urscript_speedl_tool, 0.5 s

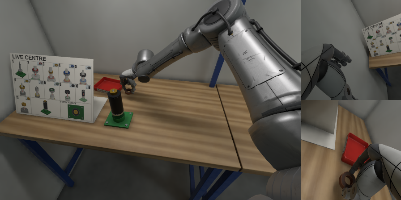R -121 498 645, -1 100 1, -84 -1 55, 21, tips 14 24 134, 16 76 135, 7 47 70, -11 45 61. L -629 56 117, 0 100 0, 34 0 -94, 104, tips 9 10 133, 25 -112 135, 7 -113 135, -11 -113 131. Base. Head -20 41. Camera 556, 0 66 75, 100 0 0

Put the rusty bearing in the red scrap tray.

speedl(in_tool([0.003, -0.003, -0.029, 0.01, 0.01, -0.49]), a=5) # right
rq_move(239) # right
set_thumb([0.000, 0.000, 0.000]) # right
set_index([0.000, 0.000, 0.000]) # right
set_middle([0.000, 0.001, -0.002]) # right
set_ring([0.000, 0.002, -0.002]) # right
speedl(in_tool([0.001, -0.001, 0.000, 0.00, 0.00, 0.00]), a=5) # left
rq_move(0) # left
set_thumb([0.000, 0.000, 0.000]) # left
set_index([0.000, 0.000, 0.000]) # left
set_middle([0.000, 0.000, 0.000]) # left
set_ring([0.000, 0.000, 0.000]) # left
set_base([0.000, 0.000, 0.000])
set_head([0.00, 0.00])
